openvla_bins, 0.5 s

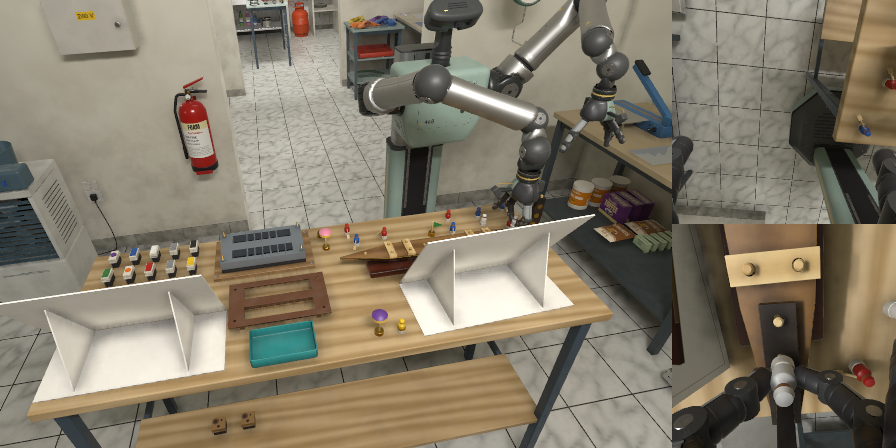R 537 -9 1268, 3 80 60, -18 -59 79, 12, tips 0 -16 144, 23 85 143, 0 13 147, -23 87 141. L 769 -243 1302, 3 81 58, -98 14 -15, 126, tips 0 76 145, 23 -102 129, 0 -74 147, -23 -102 129. Base. Camera 850, -3 -81 -58

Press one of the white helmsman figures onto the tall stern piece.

128 131 129 128 128 128 0 128 128 128 128 128 128 128 128 128 128 128 128 128 128 128 128 128 128 255 128 128 128 128 128 128 128 128 128 128 128 128 128 128 128
